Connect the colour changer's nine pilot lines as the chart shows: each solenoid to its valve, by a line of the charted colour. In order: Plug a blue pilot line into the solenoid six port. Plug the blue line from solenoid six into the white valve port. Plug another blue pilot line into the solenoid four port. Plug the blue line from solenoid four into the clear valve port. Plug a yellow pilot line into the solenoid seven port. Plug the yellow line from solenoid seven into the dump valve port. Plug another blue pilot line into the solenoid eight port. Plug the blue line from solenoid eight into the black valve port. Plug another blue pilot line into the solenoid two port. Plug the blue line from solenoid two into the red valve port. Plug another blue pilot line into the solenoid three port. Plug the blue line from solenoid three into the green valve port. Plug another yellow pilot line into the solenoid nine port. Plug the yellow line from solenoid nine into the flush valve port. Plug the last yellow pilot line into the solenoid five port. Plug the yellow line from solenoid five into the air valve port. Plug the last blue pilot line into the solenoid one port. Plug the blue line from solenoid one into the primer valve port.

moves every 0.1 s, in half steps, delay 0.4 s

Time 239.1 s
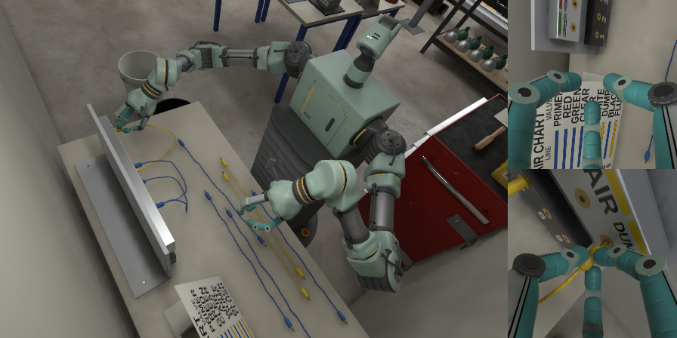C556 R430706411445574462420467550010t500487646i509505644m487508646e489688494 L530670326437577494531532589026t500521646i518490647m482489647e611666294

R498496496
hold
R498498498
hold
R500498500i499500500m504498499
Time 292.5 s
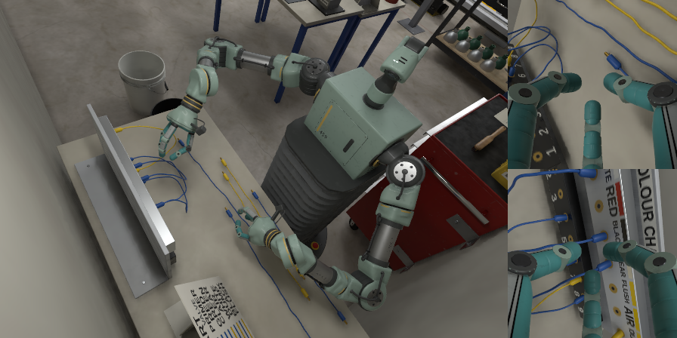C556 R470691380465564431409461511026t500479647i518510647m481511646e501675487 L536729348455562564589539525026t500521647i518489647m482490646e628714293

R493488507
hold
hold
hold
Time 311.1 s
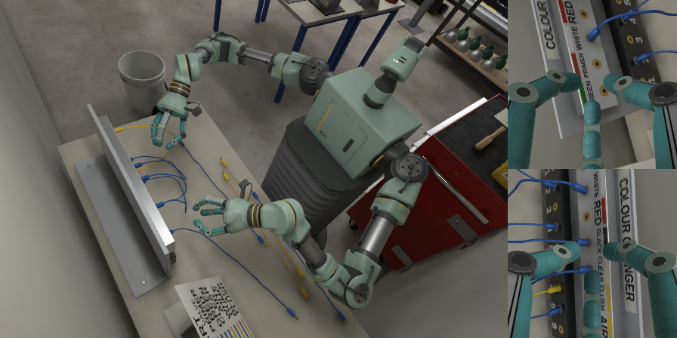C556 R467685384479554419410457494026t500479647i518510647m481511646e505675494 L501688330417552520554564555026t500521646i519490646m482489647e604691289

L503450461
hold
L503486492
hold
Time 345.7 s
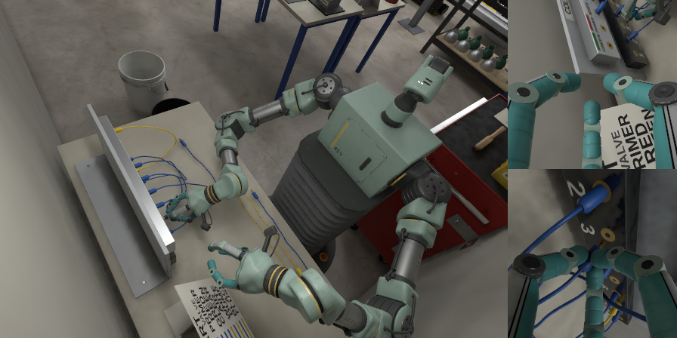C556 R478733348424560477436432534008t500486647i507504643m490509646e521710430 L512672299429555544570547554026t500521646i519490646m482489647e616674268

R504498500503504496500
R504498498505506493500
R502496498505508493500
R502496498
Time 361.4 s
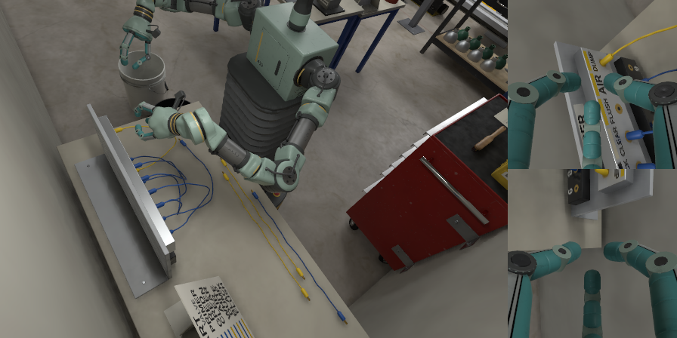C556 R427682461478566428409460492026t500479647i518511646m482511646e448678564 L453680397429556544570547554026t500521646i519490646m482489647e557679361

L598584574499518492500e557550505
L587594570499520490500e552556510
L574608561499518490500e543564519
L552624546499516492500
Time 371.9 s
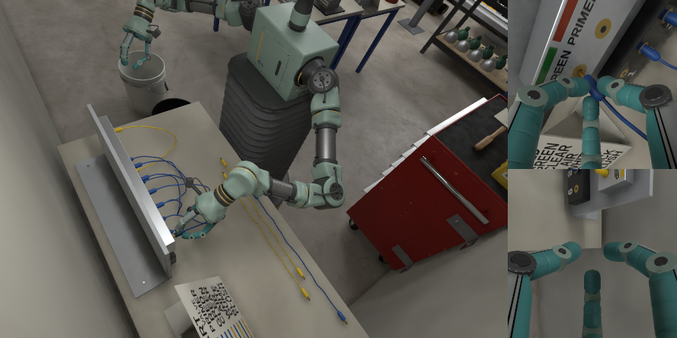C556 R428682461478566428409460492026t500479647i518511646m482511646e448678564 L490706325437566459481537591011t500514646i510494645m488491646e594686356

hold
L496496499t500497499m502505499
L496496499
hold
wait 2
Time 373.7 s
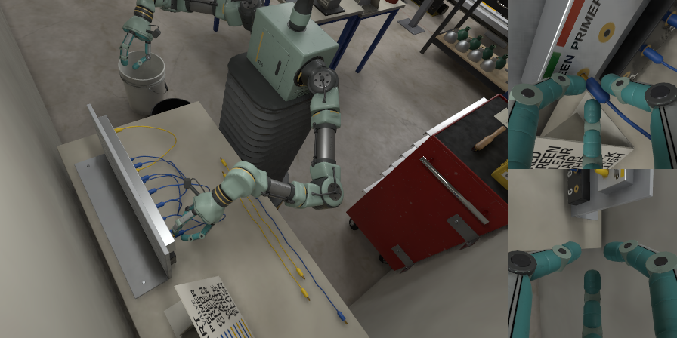C556 R428682461478566428409460492026t500479647i518511646m482511646e448678564 L488706325437566459481537591022t500520647i515492645m482490647e593686356

L513510506483498524500
L515516510476498533500
L518518512471498540500
L516518512469498540500
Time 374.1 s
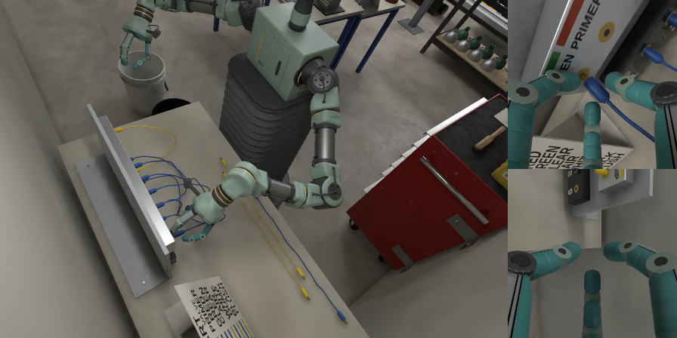C556 R428682461478566428409460492026t500479647i518511646m482511646e448678564 L489706324437566459481538591030t500523647i519489647m480488647e593686356

L515518510471498540500
L511512509477500529500
hold
hold
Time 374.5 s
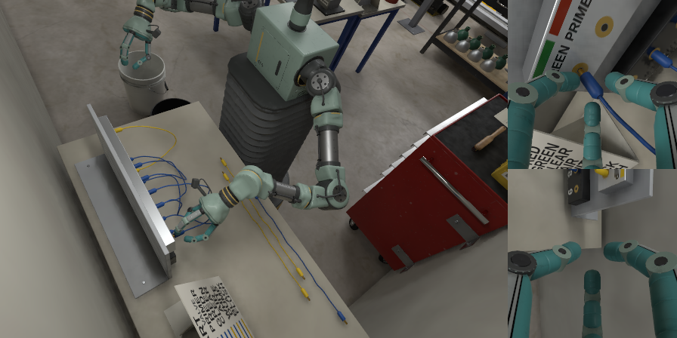C556 R428682461478566428409460492026t500479647i518511646m482511646e448678564 L490709325428548451472544585030t500523647i520489647m480489646e601692358

hold
hold
hold
L502494502t500495500i495503500m504502500
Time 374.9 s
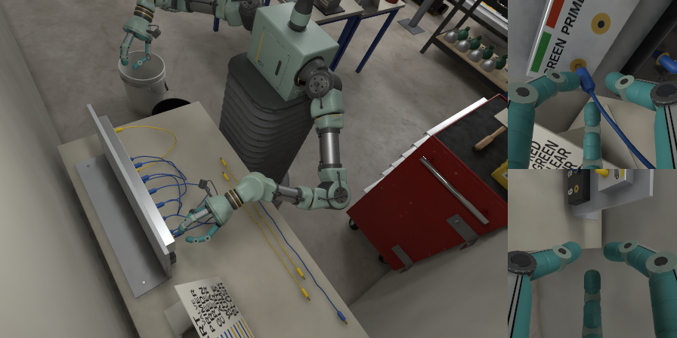C556 R428682461478566428409460492026t500479647i518511646m482511646e448678564 L492710326422531446465549580030t500523647i520489647m480489646e607701363

L502492502
Lt500495500
Lt500495500i495503500m504502500
Lt500495500i495503500m504502500
L502496502t500495500i495503500m504502500
L502494502t500495500i494503499m504502500
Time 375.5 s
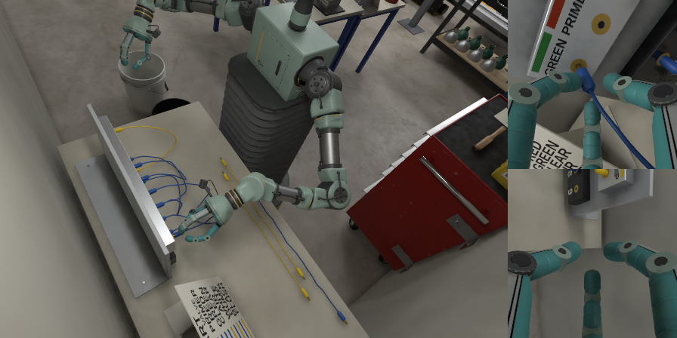C556 R428682461478566428409460492026t500479647i518511646m482511646e448678564 L492710326422531446465549579024t500520647i517490647m482490646e608701363

L500490502t500495500i499500499m504502500
L500488500t500500499i500500499m504502500
L500488500t500501499m504503500
L498490498t500498499i498502499m501501499
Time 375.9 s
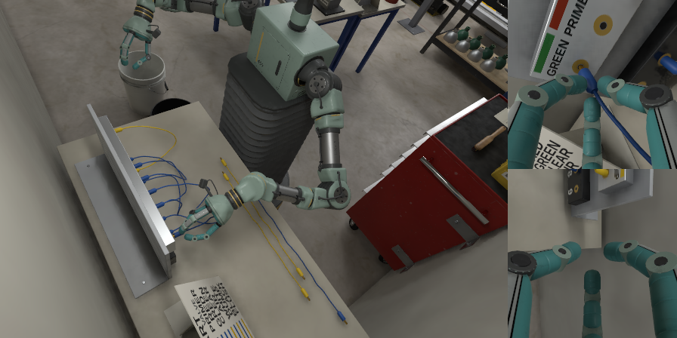C556 R428682461478566428409460492026t500479647i518511646m482511646e448678564 L492710326422531446465549579013t500514647i512493647m486492646e608701363

L494494497t500492497i491505496m506504496
L489496493t500487495i487508493m510505493
L487498492t500492497i492505496m507504496
L487496490t500494498i494505497m506503497
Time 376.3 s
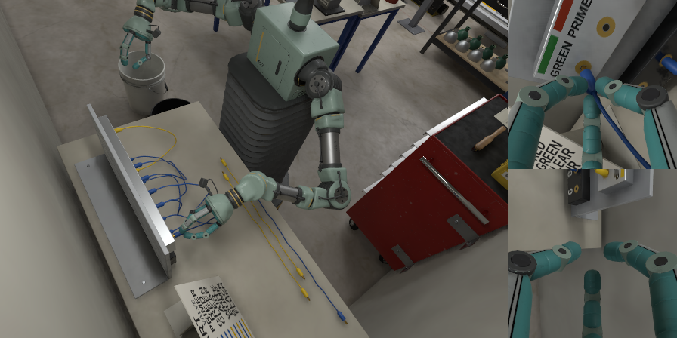C556 R428682461478566428409460492026t500479647i518511646m482511646e448678564 L492708326422531446465549579010t500513646i512493647m490494647e607701363

L487496490
L484498488
L482500486
hold
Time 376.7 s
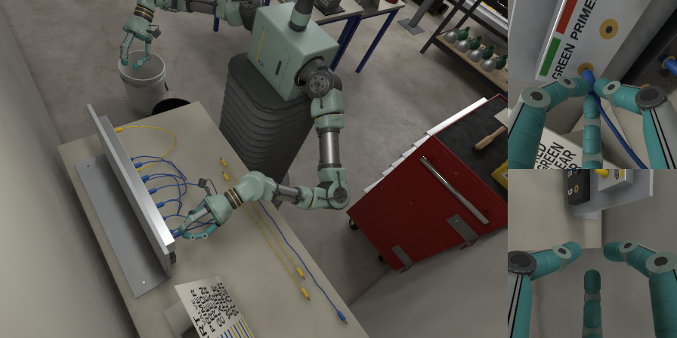C556 R428682461478566428409460492026t500479647i518511646m482511646e448678564 L491708326422531446465549580006t500511646i509494646m490494646e606701363

hold
L495498495
L500498496
L504498500
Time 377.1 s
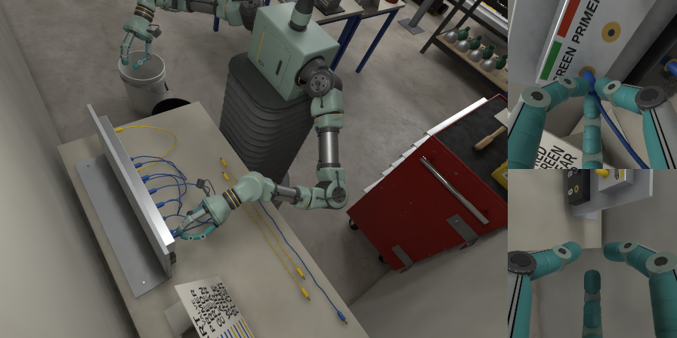C556 R428681461478565428409460492026t500479647i518511646m482511646e448678564 L489708325422531446465549580007t500511647i510494646m490494646e605701363

L506498501
hold
hold
L504498500
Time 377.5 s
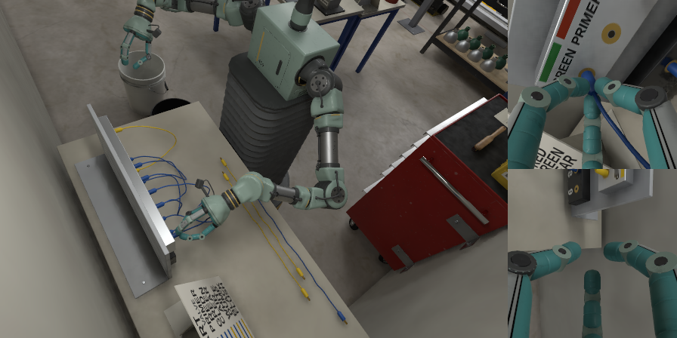C556 R428681461478565428409460492026t500479647i518511646m482511646e448678564 L489708325422531446465549580007t500511647i510494646m490494646e604701363

hold
hold
Lt500495498i494503497m504503498
L504496500t500498499i498501499m501501499
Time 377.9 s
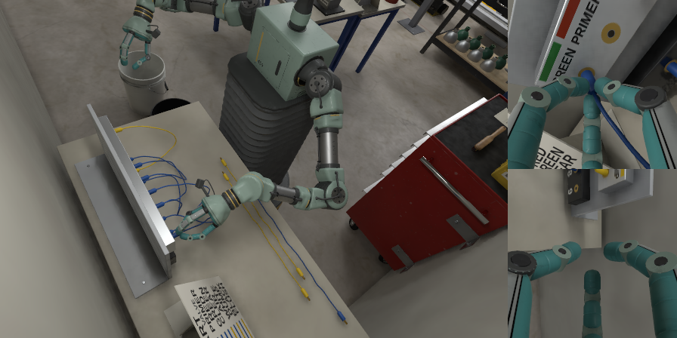C556 R427682461478566428409460492026t500479647i518511646m482511646e448678564 L489708325422531446465549580007t500511647i510494647m490494646e605701363

L515492510t500501500i501500500m499499500
L533482522t500502500i502499500m498499500
L555466539t500503500i503498500m496498500
L571450554500502500500t500508500i507496500m493496501
L581446569502514498500t500508500
L580452577503526496500i505497500m495497501
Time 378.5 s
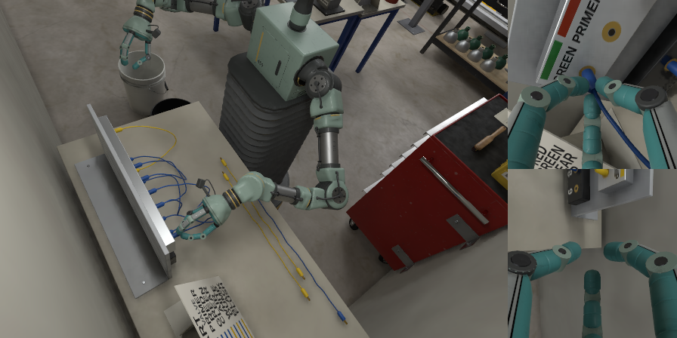C556 R427682461478566428409460492026t500479647i518511646m482511646e448678564 L490708325422531446465550579008t500512647i511494647m490494646e606701363

L570472576505538491500
L557492571507546489500
L546510563505550489500
L542522559505550489500
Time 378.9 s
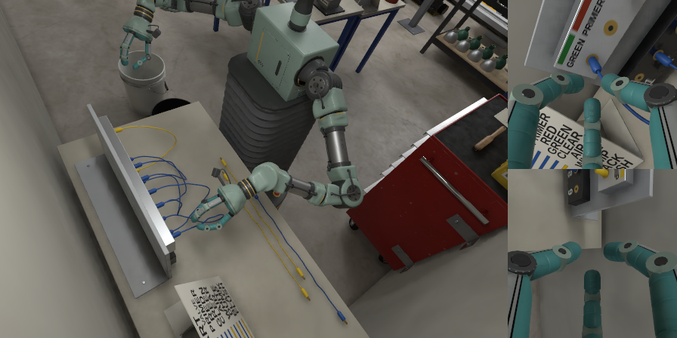C556 R428682461478566428409460492026t500479647i518511646m482511646e448678564 L501701333420531448467549581022t500520647i516491647m484491646e616696363

L537526556505550489500
L537526552505548489500
L532522546503542492500
L529518539501534494500
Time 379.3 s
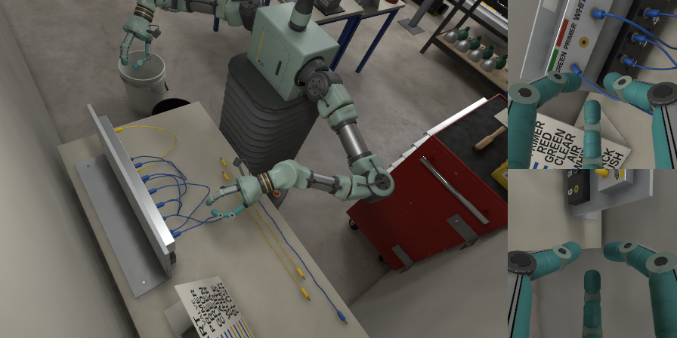C556 R428682461478566428409460492026t500479647i518511646m482511646e448678564 L510700345412537470490548587026t500521647i518489647m482490647e631678362

L525518535499530494500
L522518534499530494500
L521518538499532492500
L519518542499536492500
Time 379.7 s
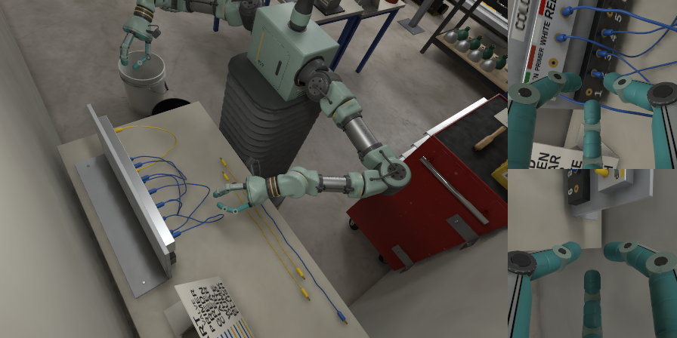C556 R428682461478566428409460492026t500479647i518511646m482511646e448678564 L515705353410543493515546587026t500521647i518489647m482490647e636665363

L522522548499542492500
L523524552499546492500
L525526553499550490500
L527528553497550490500
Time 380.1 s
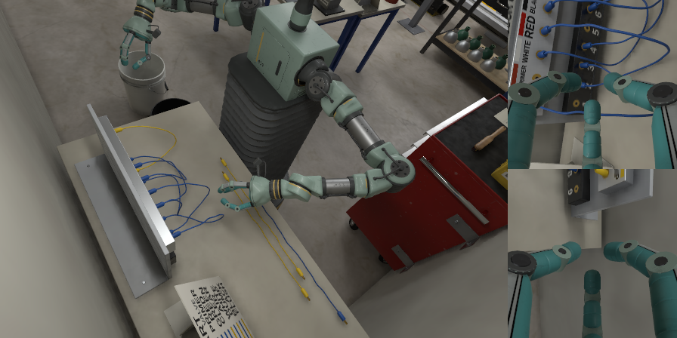C556 R428682461478566428409460492026t500479647i518511646m482511646e448678564 L519708359412546507531545584026t500521647i518489647m482490647e638662363

L529532553497550490500
L531536553495550491500
L528540551495550491500
L524542549495550491500
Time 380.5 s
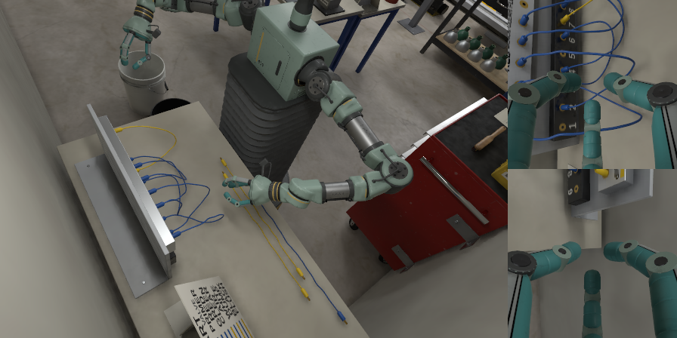C556 R428682461478566428409460492026t500479647i518511646m482511646e448678564 L522713367419551528552544573026t500521647i518489647m482490647e637663363

L522546548493550491500
L520550550493550491500
L518560548493546491500
L516572546493542493500
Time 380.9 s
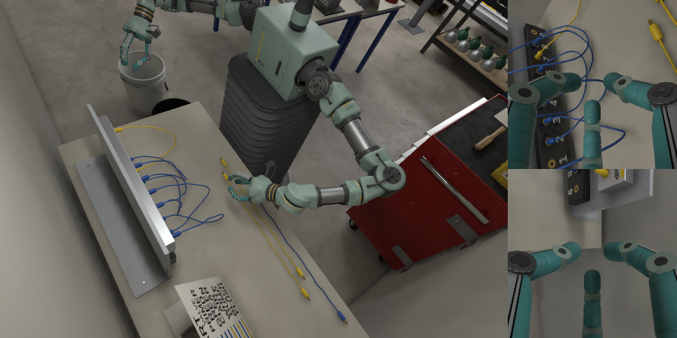C556 R428682461478566428409460492026t500479647i518511646m482511646e448678564 L527719375432556547572542555026t500521647i518489647m482490647e635668362

L511574537493530495500e461550497
L507566525496520497500
L504544514
hold
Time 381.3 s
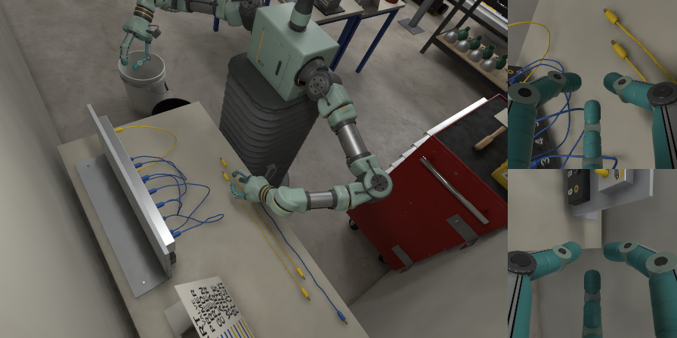C556 R428682461478566428409460492026t500479647i518511646m482511646e448678564 L531730384451561562587540530026t500521647i518489647m482490647e628680361

L502508504
hold
hold
hold
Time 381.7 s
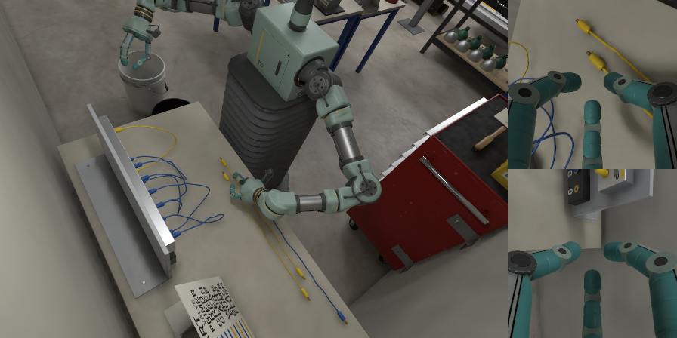C556 R428682461478566428409460492026t500479647i518511646m482511646e448678564 L531738387457563565590539522026t500521647i518489647m482490647e625684361

L490502517
L480510531
L468522548
L462532553
L466542551
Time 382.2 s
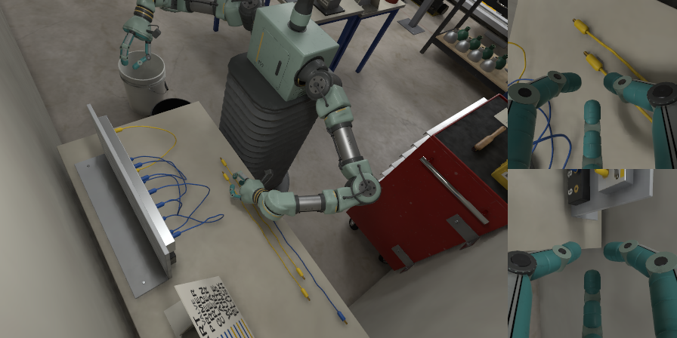C556 R428682461478566428409460492026t500479647i518511646m482511646e448678564 L532739387457563565590539521026t500521647i518489647m482490647e624685361

L473546540
L483544528
L490536519
L497522510
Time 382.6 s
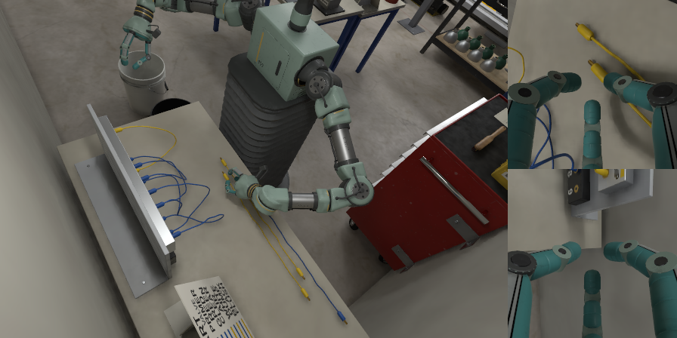C556 R428682461478566428409460492026t500479647i518511646m482511646e448678564 L527743394457563565590539521026t500521647i518489647m482490647e621689361

hold
Lt500501500
Lm499500500
Lt500503501
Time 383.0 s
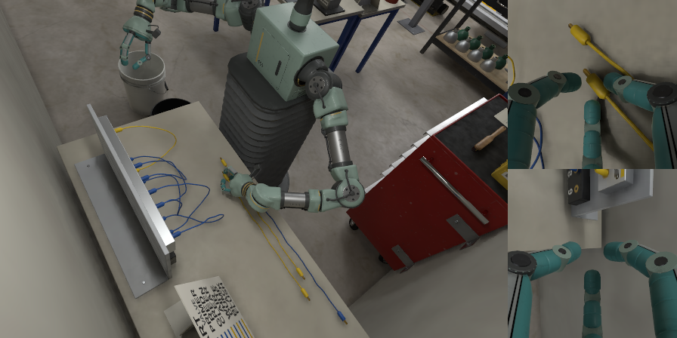C556 R428682461478566428409460492026t500479647i518511646m482511646e448678564 L523750398457563565590539522026t500521647i518489647m482490647e617695363

hold
L500504500t500497501i495503500m504503500
L500508500
Lt500497501
L502506502t500497501i496503500m503503500
Lt500500499i496502498m503503498
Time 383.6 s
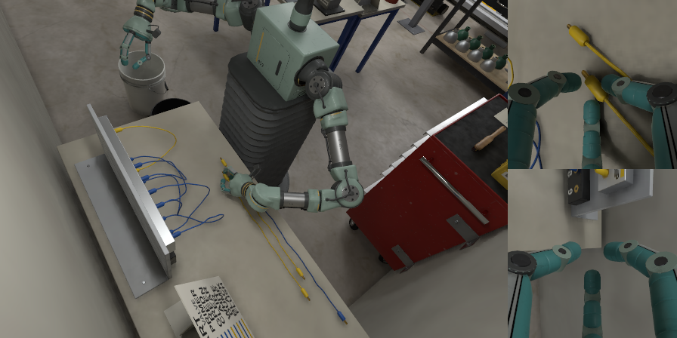C556 R428682461478566428409460492026t500479647i518511646m482511646e448678564 L523750399457563565590539522024t500519646i518489647m483489646e617696363

Lt500498498i494504496m506506496
L502498502
L502486502t500497500i495503498m506507497
L502468502
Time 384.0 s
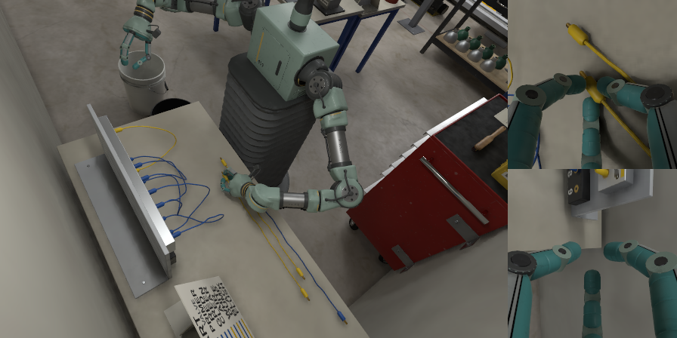C556 R428682461478566428409460492026t500479647i518511646m482511646e448678564 L523751399457563565590539522014t500514646i513492647m487490647e617696363

L502450502i499500500m504506498
L502442502t500497499i502499501m501504499
L502446502
L502460502
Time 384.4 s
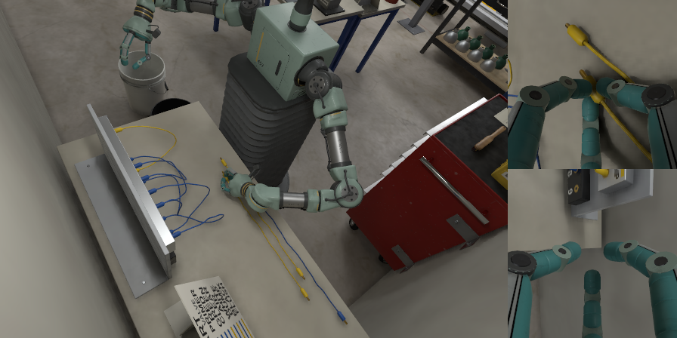C556 R427682461478566428409460492026t500479647i518511646m482511646e448678564 L523751399457563565590539522009t500514645i508496643m488491646e617696363

L500474502
hold
hold
hold
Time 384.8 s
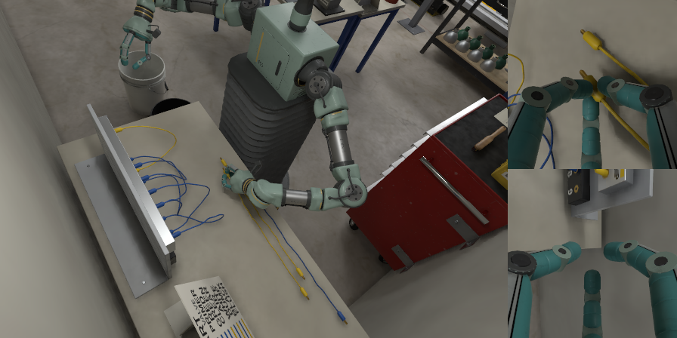C556 R428682461478566428409460492026t500479647i518511646m482511646e448678564 L523743399457563565590539521009t500514646i508496644m488491646e618692362

hold
L494480503
L484462502
L458442505498492500500
